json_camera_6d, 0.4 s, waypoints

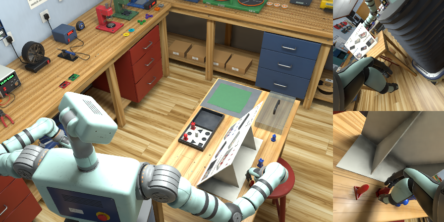R 396 329 1479, 6 72 69, -52 -57 64, 27, tips 12 20 105, 18 59 106, 3 59 106. L -453 216 1564, 6 72 69, -97 -11 20, 26, tips 12 -20 105, 18 -59 106, 4 -58 105. Base. Camera 1320, -6 -72 -69
{"right": {"position": [0.396, 0.329, 1.479], "rotation": [-0.853, 0.397, -0.339, -0.518, -0.570, 0.637], "gripper": 0.027, "thumb": [0.012, 0.020, 0.105], "index": [0.018, 0.059, 0.106], "middle": [0.003, 0.059, 0.106]}, "left": {"position": [-0.453, 0.216, 1.564], "rotation": [-0.226, 0.682, -0.695, -0.972, -0.113, 0.205], "gripper": 0.026, "thumb": [0.012, -0.020, 0.105], "index": [0.018, -0.059, 0.106], "middle": [0.004, -0.058, 0.105]}, "base": [0.000, 0.000, 0.000]}

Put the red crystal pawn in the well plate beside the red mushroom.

{"right": {"position": [0.396, 0.331, 1.481], "rotation": [-0.854, 0.397, -0.336, -0.517, -0.570, 0.639], "gripper": 0.024, "thumb": [0.012, 0.022, 0.105], "index": [0.018, 0.057, 0.106], "middle": [0.003, 0.057, 0.106]}, "left": {"position": [-0.453, 0.216, 1.564], "rotation": [-0.226, 0.683, -0.695, -0.972, -0.114, 0.205], "gripper": 0.026, "thumb": [0.012, -0.020, 0.105], "index": [0.018, -0.058, 0.106], "middle": [0.004, -0.059, 0.105]}, "base": [0.000, 0.000, 0.000]}
